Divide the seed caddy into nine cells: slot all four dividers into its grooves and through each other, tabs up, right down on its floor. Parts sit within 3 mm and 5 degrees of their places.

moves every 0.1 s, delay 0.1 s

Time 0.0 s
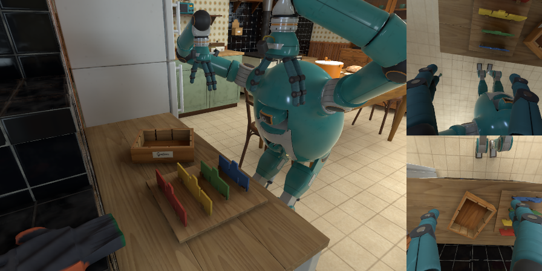C526 R497551488500600500557500418126t500425646i512574647m488574647e477527550 L545536397500600500443500582126t500575645i512426647m488426647e608513376

hold
B500500504
B501501515
B503501529
B505502543
B506503555
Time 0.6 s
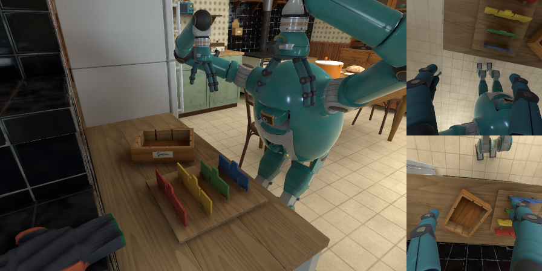C526 R498551480500600500562500421126t500425646i512574647m488574647e475527544 L551536393500600500438500578126t500575645i512426647m488426647e613513376

B506503564
B506503570
B507504572
B507504572
B507503568
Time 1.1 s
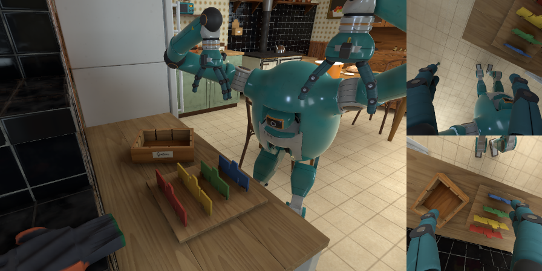C526 R506551451500600500580500439126t500425646i512574647m488574647e468527508 L580536379500600500420500560126t500575645i512426647m488426647e643513378

B506503561
B505503551
B504502539
B502501526
B501500511
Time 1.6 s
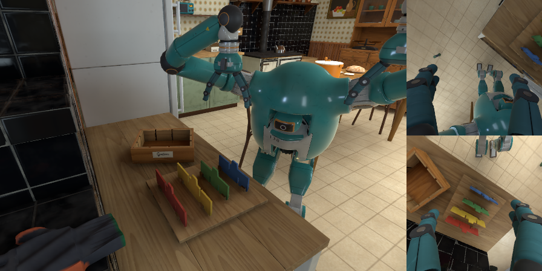C526 R518551429500600500590500456126t500425646i512574647m488574647e469527476 L604536373500600500410500544126t500575645i512426647m488426647e668513385

hold
hold
hold
hold
hold
hold
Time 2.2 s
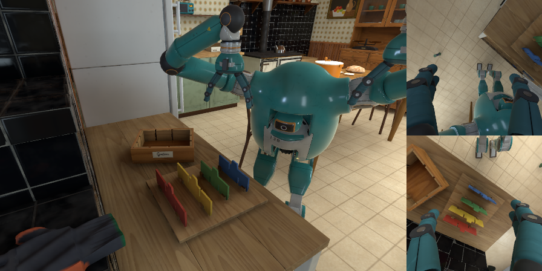C526 R519551428500600500590500457126t500425646i512574647m488574647e470527473 L605536373500600500410500543126t500575645i512426647m488426647e670513386

R496505495500498500500t500507500i500493500m500493500e499499503
R491511489500495500500t500512500i500488500m500488500e499498505
R484520481500488499500t500511500i500489500m500489500e497500508
R479527473499480498500t500509499i500490499m500490499e496502508
R475532469499476497500t500507500i500489500m500489500e496510501
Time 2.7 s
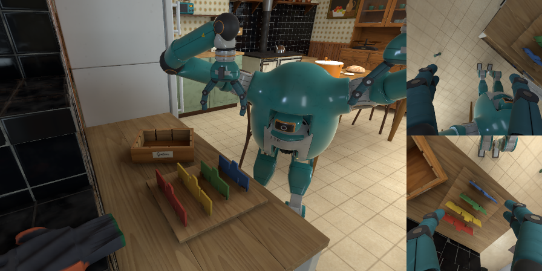C526 R513557422501600500595499469108t500437646i512562647m488562647e469527475 L605536373500600500410500543126t500575645i512426647m488426647e670513386

R474533467499475498500t500506500i500489500m500489500e497517493
R474534465499474498500t500506500i500488500m500488500e499519488
R475535465499474498500t500507500i500489500m500489500
R476535468500475498500t500507500i500489500m500489500
R479535471500476498500t500508500i500488500m500488500
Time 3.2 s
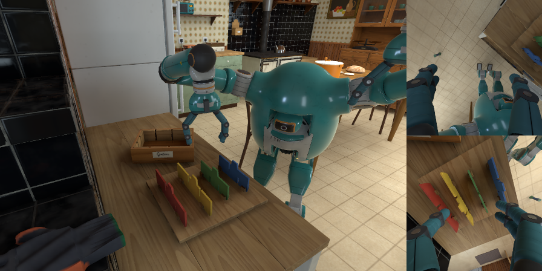C526 R500576404506600502598494516081t500447646i512545647m488545647e468535471 L605536373500600500410500543126t500575645i512426647m488426647e670513386

R482537475500477498500t500508500i500488500m500488500
R486537479500479499500t500509500i500488500m500488500
R491531487499486500500t500509500i500488500m500488500
R495521494499494500500t500509500i500488500m500488500
R498510498t500512500i500489500m500489500
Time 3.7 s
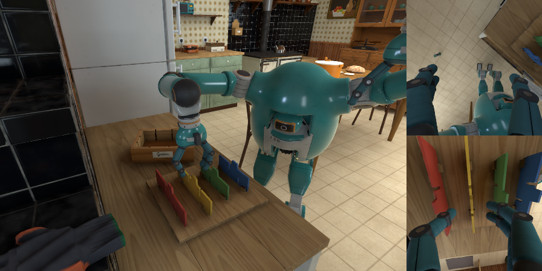C526 R492594394508600505587491549051t500459646i512528647m488528647e470546463 L605536373500600500410500543126t500575645i512426647m488426647e670513386

R500503500t500512500i500494500m500494500
Rt500512500i500496500m500496500
Rt500507500
Rt500507498i500493498m500493498
R500500500t500505500i500499500m500499500
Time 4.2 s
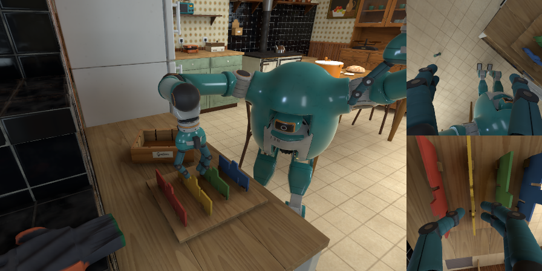C526 R491595393508600504587491549027t500475646i512519647m488519647e470547463 L605536373500600500410500543126t500575645i512426647m488426647e670513386

R500504500t500507498i500496499m500496499
R500508500t500512496i500492497m500492497
R500513500t500504500i500496500m500496500e500501499
R500517500t500501502i500497501m500497501
R499514501t500499503
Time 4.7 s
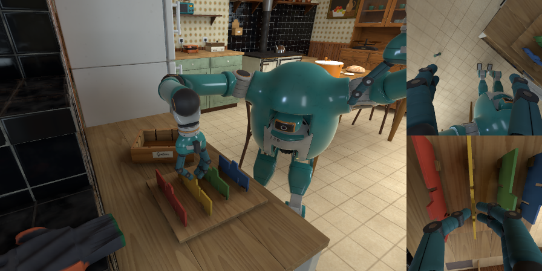C526 R491599393508600504587491549010t500485644i512512645m488512645e470548463 L605536373500600500410500543126t500575645i512426647m488426647e670513386

R500510501t500503501i500498501m500498501
R500504500t500505500
Rt500506497i500495498m500495498
Rt500514494i500489496m500489496
Rt500502500i500495500m500495500
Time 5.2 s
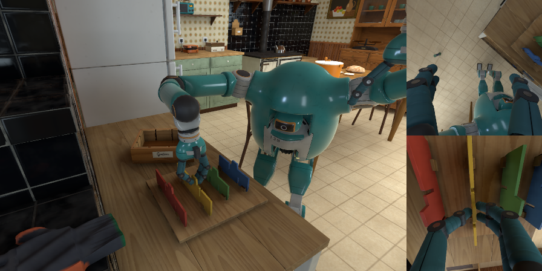C526 R491603394508600504587491549004t500489644i512509646m488509646e469550464 L605536373500600500410500543126t500575645i512426647m488426647e670513386

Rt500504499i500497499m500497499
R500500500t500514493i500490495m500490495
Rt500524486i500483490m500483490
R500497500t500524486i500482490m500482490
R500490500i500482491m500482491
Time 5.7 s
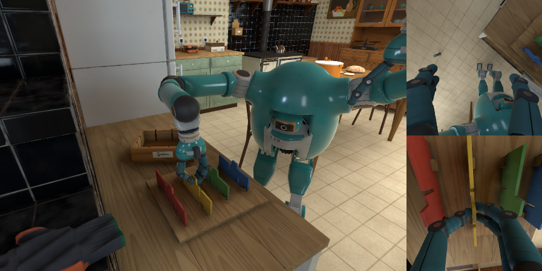C526 R491603394508600504587491549000t500490644i512507645m488507645e469550464 L605536373500600500410500543126t500575645i512426647m488426647e670513386

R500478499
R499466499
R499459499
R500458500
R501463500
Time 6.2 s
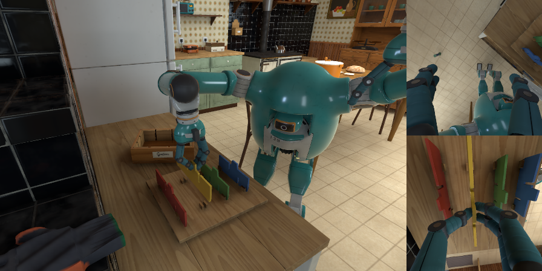C526 R491587393508600504587491549000t500490644i512507646m488507645e470545463 L605536373500600500410500543126t500575645i512426647m488426647e670513386

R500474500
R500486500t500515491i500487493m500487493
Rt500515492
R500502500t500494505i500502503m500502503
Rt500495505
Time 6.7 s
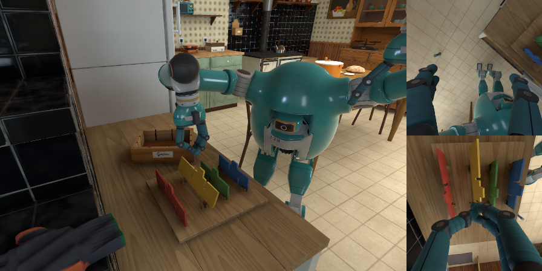C526 R491578393508600504587491549000t500499641i512502643m488502643e472540461 L605536373500600500410500543126t500575645i512426647m488426647e670513386

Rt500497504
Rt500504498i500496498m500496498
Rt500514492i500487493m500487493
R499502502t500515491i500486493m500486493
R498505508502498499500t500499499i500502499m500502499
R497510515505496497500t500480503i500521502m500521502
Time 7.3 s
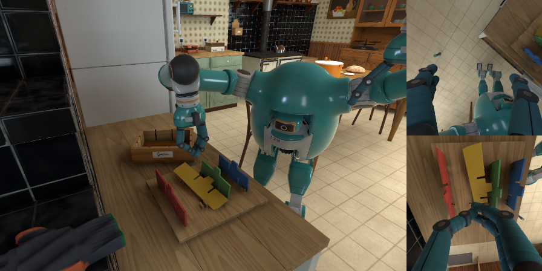C526 R491579394508600504587491549000t500498643i512502645m488502645e472540462 L605536373500600500410500543126t500575645i512426647m488426647e670513386

R494519523508492495500t500466504i500536502m500536502e493501511 Le500500500
R494527526510490495500t500470503e493503511
R495531519509493496500t500477500i500522500m500522500e495511507
R497534511506496497500t500488499e497513501
R499534504m500504499e497514503
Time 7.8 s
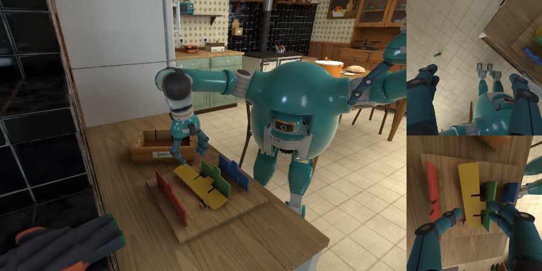C526 R489590404513597519579478557053t500466646i512536647m488536647e469543466 L605536373500600500410500543126t500575645i512426647m488426647e670513386

R500530501e498514500
R500525500e499511499
R500517500
R500509500
hold
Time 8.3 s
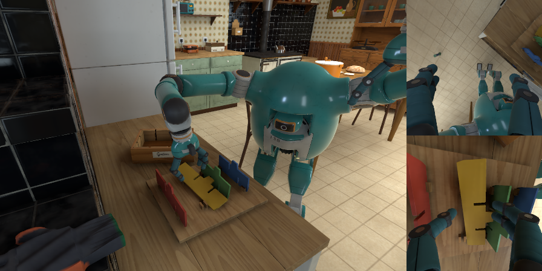C526 R488604406514597521578476558064t500459645i512540647m488540647e468549467 L605536373500600500410500543126t500575645i512426647m488426647e670512386

hold
R501502500
R501505501500499500500
R502509502
R503512502
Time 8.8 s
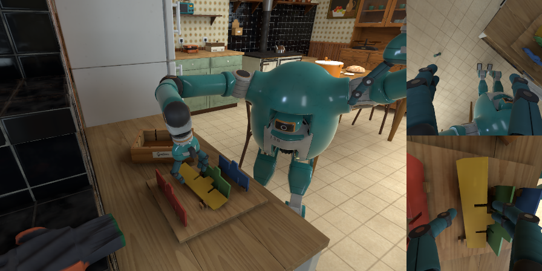C526 R489607406514597521577476559064t500459645i512540647m488540646e468550467 L605536373500600500410500543126t500575645i512426647m488426647e670512386

R503514503
R502513503
R501510503
R501507502
hold
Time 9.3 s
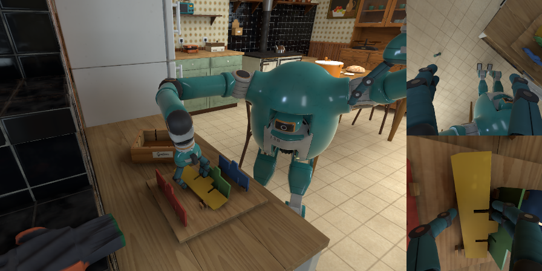C526 R490613407514597521577476559064t500459645i512540647m488540646e467553468 L605536373500600500410500543126t500575645i512426647m488426647e670512386

R500501500
Rt500504500i500496500m500496500
Rt500505500i500495500m500495500
Rt500505500i500495500m500495500
Rt500505500i500495500m500495500
Rt500505500i500494500m500495500
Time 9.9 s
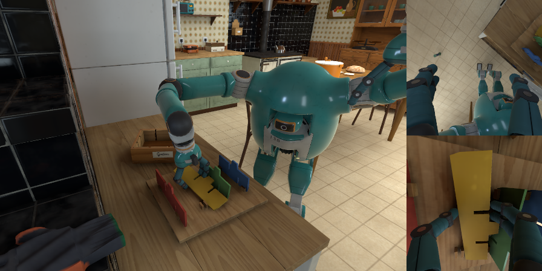C526 R490614407514597521577476559056t500463645i512536647m488536647e467554468 L605536373500600500410500543126t500575645i512426647m488426647e670512386

Rt500499500m500499500
Rt500508499i500494499m500495499
Rt500517496i500488497m500488498
Rt500524493i500484495m500483496
Ri500484496
Rt500523494i500482496m500482496
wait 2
R500495500
R500490500
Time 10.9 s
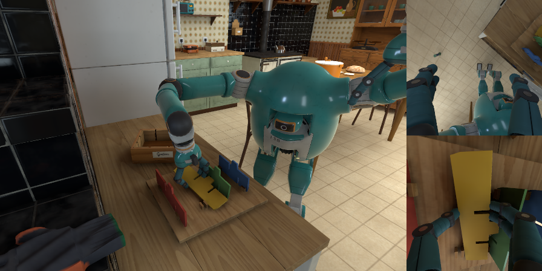C526 R490614407514597521577476559050t500466645i512533646m488533646e467554468 L605536373500600500410500543126t500575645i512426647m488426647e670512386

R500484500
R500479500
R500472500
R500466500e502482498
R500465499
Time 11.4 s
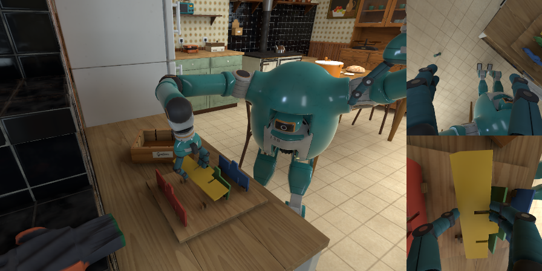C526 R490602407514597521577476559050t500466645i512533646m488533646e467550468 L605536373500600500410500543126t500575645i512426647m488426647e670512386

R500468499
R500478499
R500487500
R500494500
hold
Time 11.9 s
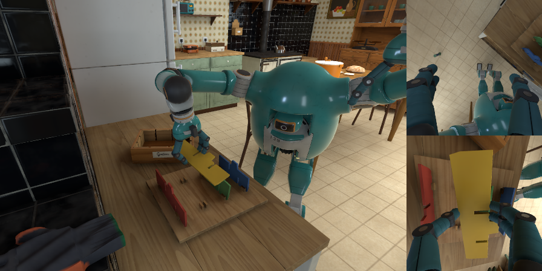C526 R490589407514597521577476559050t500466645i512533646m488533646e468543468 L605536373500600500410500543126t500575645i512426647m488426647e670513386

R500500500
hold
R499500501
R498500504500501500500
R496500508500504500500
R495500510499508501500
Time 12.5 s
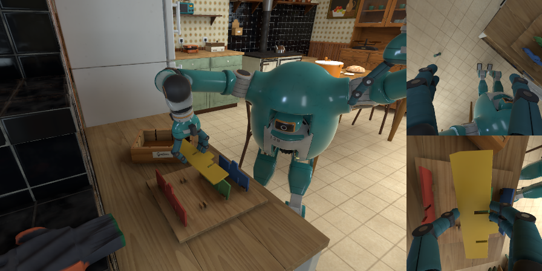C526 R489589408514597521578476558050t500466645i512533646m488533646e468543468 L605536373500600500410500543126t500575645i512426647m488426647e670513386

R493500511499513501500
R493501514498517501500
R493501516498521501500
R493501518498523502500
R492501518498524502500
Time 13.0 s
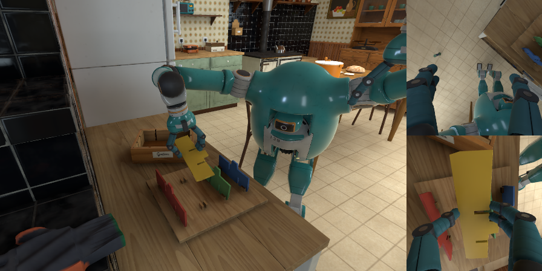C526 R486590416517598513592479532050t500466645i512533646m488533646e464542479 L605536373500600500410500543126t500575645i512426647m488426647e670513386

R491501518498524502500e495491531
R491500517499524502500
R492500517499524502500
R492501517499524502500
R491501517499524503500
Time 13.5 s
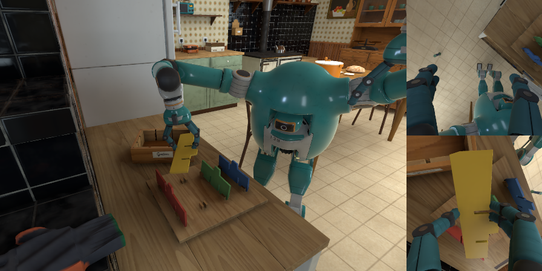C526 R481590425516599503598484488050t500466645i512533646m488533646e461539496 L605536373500600500410500543126t500575645i512426647m488426647e670513386

R491501517499524503500
R492500517500523503500
R493501518500523503500
R493501517500524503500
R493501516501524502500
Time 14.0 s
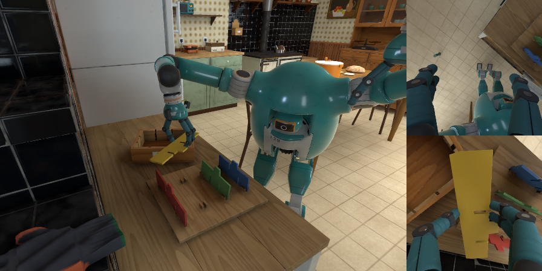C526 R477591434510599496584489446050t500466645i512533646m488533646e462536510 L605536373500600500410500543126t500575645i512426647m488426647e670513386

R493500516501524502500
R492501517501524503500
R492501518501524503500
R493501517502524502500
R493503516502523502500
